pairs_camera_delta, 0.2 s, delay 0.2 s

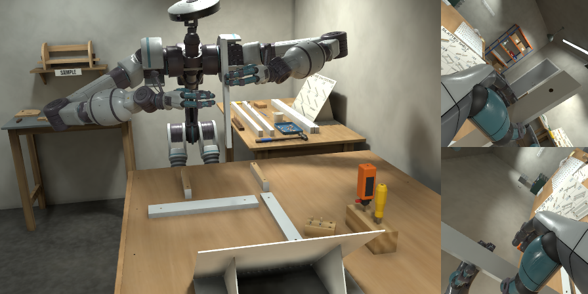R -46 -186 1544, 99 -8 14, 16 30 -94, 72, tips 22 12 153, 30 104 155, 6 104 154. L 29 -255 1534, -98 15 -12, -16 -31 94, 38, tips 22 -27 153, 29 -86 154, 6 -86 154. Base. Camera 1496, -3 -95 -31

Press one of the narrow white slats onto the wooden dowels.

R: position x=+24 y=-4 z=+4 rotation rx=+0.6 ry=+0.0 rz=-0.1 grip=+1 thumb thumb_x=+0 thumb_y=+0 thumb_z=+0 index index_x=+0 index_y=+0 index_z=+0 middle middle_x=+0 middle_y=+0 middle_z=+0 | L: position x=+0 y=-1 z=+0 grip=-14 thumb thumb_x=+4 thumb_y=-40 thumb_z=-13 index index_x=+0 index_y=+26 index_z=-8 middle middle_x=+1 middle_y=+15 middle_z=-6 | base forward=+0 left=+0 turn_left=+0.0
